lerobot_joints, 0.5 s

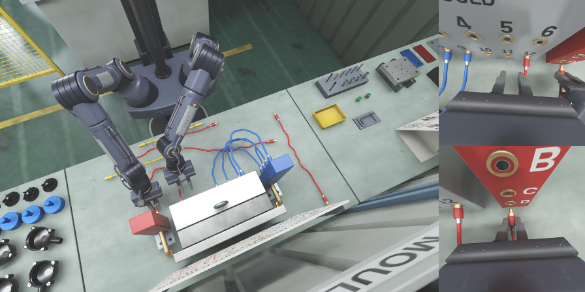R joints -3 45 -12 95 -41 10 29, 609 -246 54, 50 0 -87, 0 -100 0, 15. L joints -29 62 10 75 -64 46 74, 594 -96 107, 50 0 -87, 0 -100 0, 26. Torso joints 510. Base. Camera 819 -55 1019, -35 16 -92, 39 92 1
{"right_j1.pos": -2.8, "right_j2.pos": 45.1, "right_j3.pos": -12.4, "right_j4.pos": 95.5, "right_j5.pos": -40.9, "right_j6.pos": 10.3, "right_j7.pos": 29.5, "right_grip.pos": 14, "left_j1.pos": -28.8, "left_j2.pos": 61.8, "left_j3.pos": 10.2, "left_j4.pos": 75.0, "left_j5.pos": -64.0, "left_j6.pos": 45.9, "left_j7.pos": 74.5, "left_grip.pos": 24, "t1.pos": 510.4, "forward.pos": 0.0, "left.pos": 0.0, "turn_left.pos": 0.0}

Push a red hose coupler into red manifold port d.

{"right_j1.pos": 0.4, "right_j2.pos": 48.3, "right_j3.pos": -7.6, "right_j4.pos": 87.8, "right_j5.pos": -39.6, "right_j6.pos": 15.2, "right_j7.pos": 26.4, "right_grip.pos": 0, "left_j1.pos": -28.7, "left_j2.pos": 62.0, "left_j3.pos": 10.3, "left_j4.pos": 74.7, "left_j5.pos": -63.9, "left_j6.pos": 45.9, "left_j7.pos": 74.2, "left_grip.pos": 24, "t1.pos": 510.4, "forward.pos": -0.3, "left.pos": 0.0, "turn_left.pos": 0.0}
